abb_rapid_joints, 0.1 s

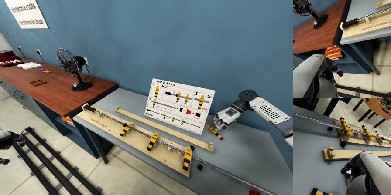R joints 44 70 -37 69 110 -104 -106, 448 -507 83, 2 2 -100, -22 98 1, 31, tips 15 15 125, 15 79 126, 6 43 74, -10 40 66, -21 39 59. L joints -22 61 48 122 70 -86 9, 400 485 174, 0 0 -100, -100 0 0, 32, tips 15 -14 124, 15 -79 125, 6 -43 74, -10 -41 66, -21 -39 60. Torso joints 706. Base. Camera 136 -13 575, 81 -11 -57, -13 -99 0
T_ROB_R: MoveAbsJ [43.9,70.1,-36.8,68.7,110.1,-104.4,-106.1], vmax, fine, tool0;
T_ROB_R: g_MoveTo 31.1;
T_ROB_R: Set_thumb [14.9,14.8,124.6];
T_ROB_R: Set_index [15.0,78.6,125.6];
T_ROB_R: Set_middle [6.4,43.2,73.9];
T_ROB_R: Set_ring [-10.0,39.8,66.0];
T_ROB_R: Set_little [-21.4,39.4,59.4];
T_ROB_L: MoveAbsJ [-21.9,61.0,48.2,121.6,70.2,-86.4,8.8], vmax, fine, tool0;
T_ROB_L: g_MoveTo 32.2;
T_ROB_L: Set_thumb [15.4,-14.1,123.9];
T_ROB_L: Set_index [15.0,-79.4,125.2];
T_ROB_L: Set_middle [6.0,-43.3,74.0];
T_ROB_L: Set_ring [-9.7,-40.6,65.6];
T_ROB_L: Set_little [-21.3,-39.2,59.5];
Set_torso [705.9];
Set_base [0.0,0.0,0.0];

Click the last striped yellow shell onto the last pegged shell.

T_ROB_R: MoveAbsJ [52.0,62.6,-39.2,56.9,101.9,-109.3,-110.9], vmax, fine, tool0;
T_ROB_R: g_MoveTo 31.2;
T_ROB_R: Set_thumb [14.9,14.9,124.6];
T_ROB_R: Set_index [15.0,78.7,125.6];
T_ROB_R: Set_middle [6.4,43.3,73.7];
T_ROB_R: Set_ring [-10.0,39.8,66.1];
T_ROB_R: Set_little [-21.2,39.0,59.2];
T_ROB_L: MoveAbsJ [-21.9,60.7,48.5,121.8,70.2,-86.5,8.6], vmax, fine, tool0;
T_ROB_L: g_MoveTo 32.0;
T_ROB_L: Set_thumb [15.4,-14.2,123.9];
T_ROB_L: Set_index [15.1,-79.0,125.0];
T_ROB_L: Set_middle [6.1,-43.4,73.4];
T_ROB_L: Set_little [-21.2,-39.2,59.6];
